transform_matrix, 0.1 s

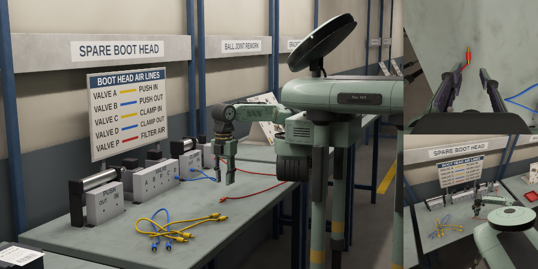R 498 -19 85, 0 -1 -100, 99 -11 1, 39. Base. Camera -280 1595 576, 47 -87 -18, -88 -47 -2
matrix: 0.112 0.994 0.005 0.498 0.994 -0.112 -0.008 -0.019 -0.007 0.005 -1.000 0.085; gripper: 0.039
base: 0.000 0.000 0.000

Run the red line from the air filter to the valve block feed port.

matrix: 0.092 0.996 -0.001 0.494 0.996 -0.092 0.002 -0.012 0.002 -0.001 -1.000 0.067
